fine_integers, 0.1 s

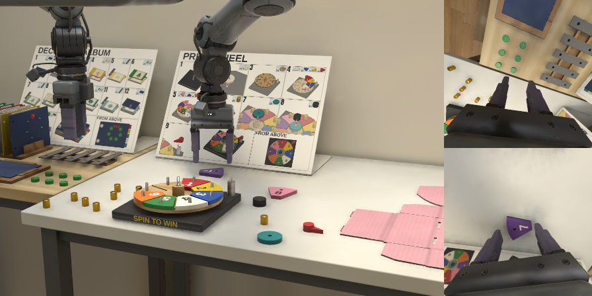R 521 38 42, 0 0 -100, -32 95 0, 68. L 379 321 109, 0 0 -100, 99 17 0, 38. Base. Camera -765 -542 421, 89 39 -24, 40 -92 -1
52078,3837,4231,5050,-31004,8,6780,37932,32136,10887,20234,24027,17,3839,0,0,0

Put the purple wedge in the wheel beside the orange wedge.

52040,3945,3586,5123,-31012,15,6780,37936,32145,10894,20263,24011,46,3839,-9,6,1
